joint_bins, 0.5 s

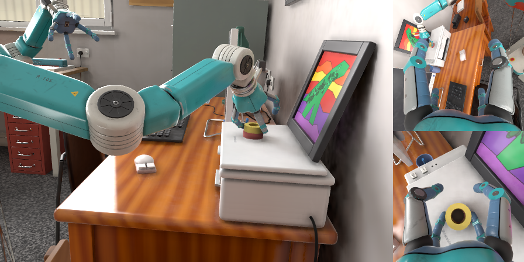R joints 51 57 -12 69 -116 67 -53, 680 -471 183, 69 16 -70, -33 -79 -51, 71, tips 0 -44 123, 44 0 123, 0 40 123, -40 0 123. L joints 67 47 -16 110 -71 82 -107, 420 91 360, -1 -83 -55, -100 3 -2, 126, tips 0 73 123, 73 0 123, 0 -73 123, -73 0 123. Torso joints 305. Camera 5 -1009 384, 63 73 -28, 76 -64 4

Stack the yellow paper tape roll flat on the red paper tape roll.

133 129 127 126 129 131 128 193 128 122 128 134 128 128 128 140 128 116 128 128 128 128 128 128 128 128 128 255 128 128 128 128 128 128 128 128 128 128 128 128 128
